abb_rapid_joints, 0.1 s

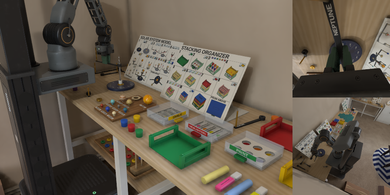R joints -24 25 130 0 25 -78, 371 139 900, 0 0 -100, 98 21 0, 12. Torso joints 545. Base. Camera -359 -1300 1285, 54 76 -37, 81 -59 -2
MoveAbsJ [-24.0,25.0,129.7,-0.2,25.4,-77.8], vmax, fine, tool0;
g_MoveTo 11.7;
Set_torso [544.6];
Set_base [0.0,0.0,0.0];

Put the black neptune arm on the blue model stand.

MoveAbsJ [-24.1,26.7,129.4,-0.3,23.9,-77.7], vmax, fine, tool0;
g_MoveTo 0.0;
